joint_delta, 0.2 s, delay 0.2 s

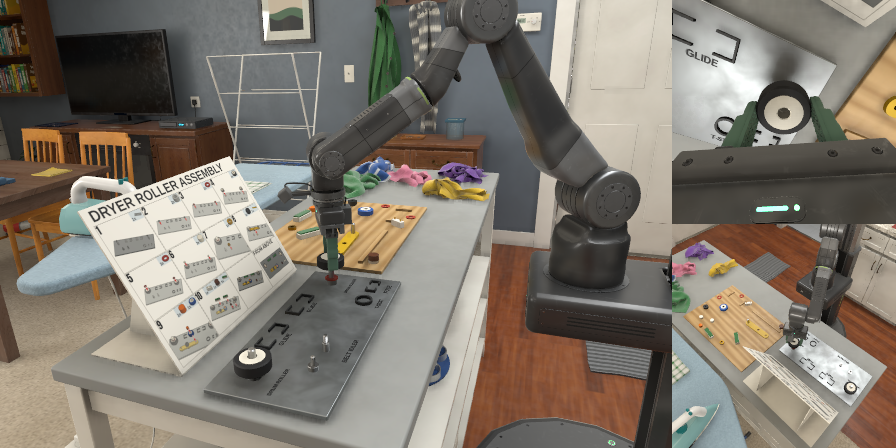R joints -29 44 80 0 56 -1, 563 199 69, 0 0 -100, 49 -87 0, 56. Torso joints 430. Base. Camera 181 1100 484, 36 -88 -33, -93 -36 -4

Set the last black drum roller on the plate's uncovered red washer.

R499509505500485501490 B500500500
